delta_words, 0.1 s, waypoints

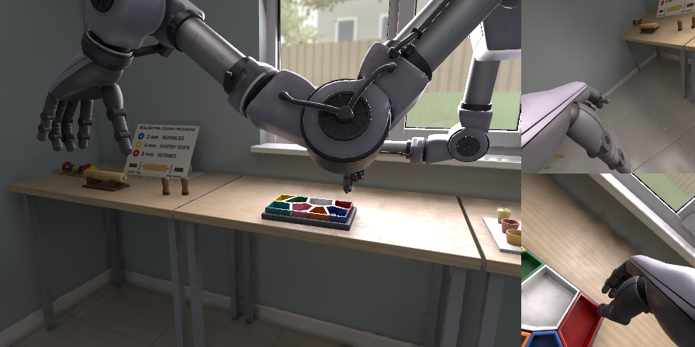R 311 340 1181, -7 99 -10, 29 11 95, 18, tips 15 30 124, 22 63 125, 5 63 125, -11 40 66, -27 38 59. L -256 77 530, 0 100 0, 88 0 -47, 96, tips 15 12 123, 26 -105 124, 5 -106 125, -16 -106 122, -40 -102 103. Base. Camera 429, 0 23 97, 100 1 0

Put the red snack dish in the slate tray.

R right 7 up 7 away 3 cw 1 open 10t500493500i501507500m500507500r500500500l500500499 L right 0 B500500500
